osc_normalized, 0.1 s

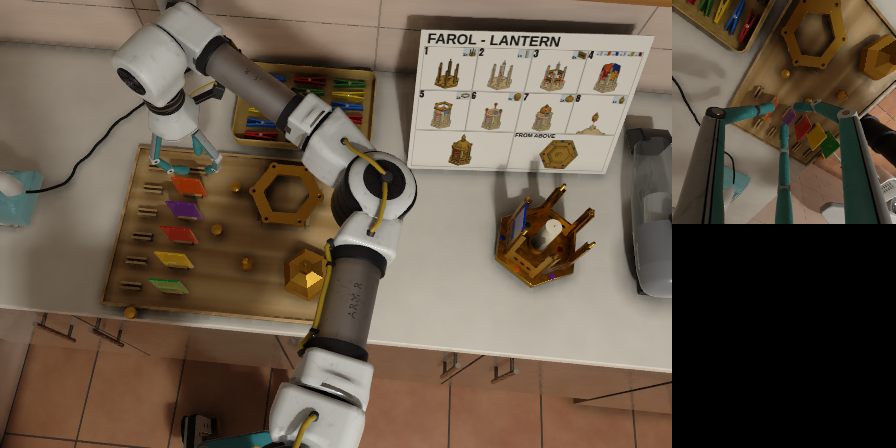R 593 -91 1073, -1 0 -100, -99 16 1, 33, tips 0 -23 199, 20 11 200, -20 12 200. Base. Camera 63 -264 2041, 36 -6 -93, -16 -99 0

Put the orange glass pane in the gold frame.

[0.013, 0.052, -0.032, 0.006, 0.001, -0.032, 0.62, 0.000, 0.000, 0.000, 0.000, 0.000, 0.000, 0.000, 0.000, 0.000, 0.000, 0.000, 0.000]
